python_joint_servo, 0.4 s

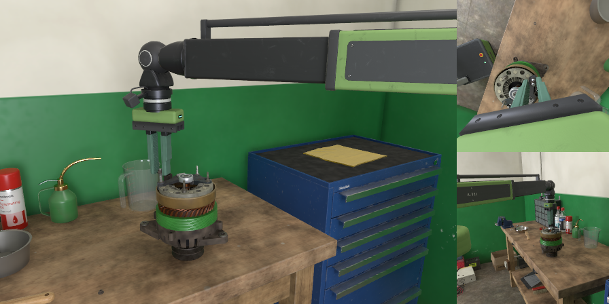R joints 14 265 0 -90 81, 810 -196 228, 0 0 -100, 99 -10 0, 19. Torso joints 864. Camera 471 565 493, 21 -94 -26, -97 -22 1
arm.servo_j([0.253, 0.265, 0.001, -1.571, 1.420])
arm.gripper.move(0.019)
torso.move(0.864)

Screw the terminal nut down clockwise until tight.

arm.servo_j([0.253, 0.265, 0.001, -1.571, 0.378])
